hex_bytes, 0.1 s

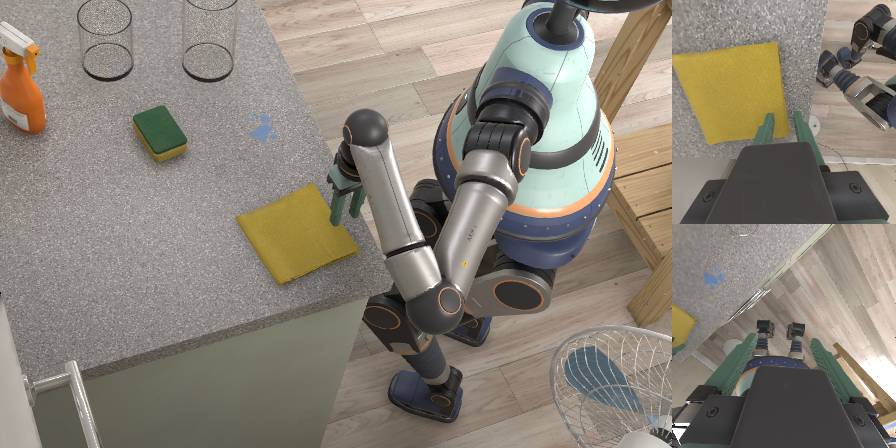R 220 1204 1369, 0 100 0, 38 0 92, 80. L 207 1406 983, 0 100 0, 86 0 51, 28. Camera 2359, 11 82 56, 99 -14 0

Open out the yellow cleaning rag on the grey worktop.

8008008008008008000008097EB8787C87F87F19D4
